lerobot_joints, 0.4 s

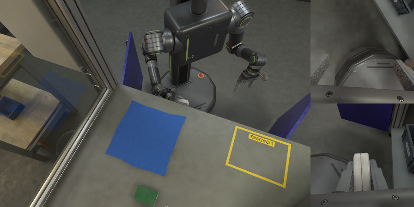R joints -45 0 123 61 -65 -85, 216 -125 516, 46 68 -56, 83 -56 0, 24. L joints -13 18 139 34 -109 22, 304 237 583, 19 -26 -95, 3 -96 27, 110. Torso joints 466. Camera 739 -429 1666, -46 9 -88, 37 93 -9
{"right_j1.pos": -44.9, "right_j2.pos": 0.2, "right_j3.pos": 123.4, "right_j4.pos": 60.9, "right_j5.pos": -65.0, "right_j6.pos": -85.1, "right_grip.pos": 22, "left_j1.pos": -13.0, "left_j2.pos": 17.6, "left_j3.pos": 138.5, "left_j4.pos": 34.1, "left_j5.pos": -108.6, "left_j6.pos": 21.5, "left_grip.pos": 100, "t1.pos": 465.5}

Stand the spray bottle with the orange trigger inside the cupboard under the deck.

{"right_j1.pos": -35.2, "right_j2.pos": 9.0, "right_j3.pos": 106.7, "right_j4.pos": 69.5, "right_j5.pos": -50.5, "right_j6.pos": -85.0, "right_grip.pos": 0, "left_j1.pos": -13.1, "left_j2.pos": 17.5, "left_j3.pos": 138.4, "left_j4.pos": 34.1, "left_j5.pos": -108.5, "left_j6.pos": 21.4, "left_grip.pos": 100, "t1.pos": 465.7}
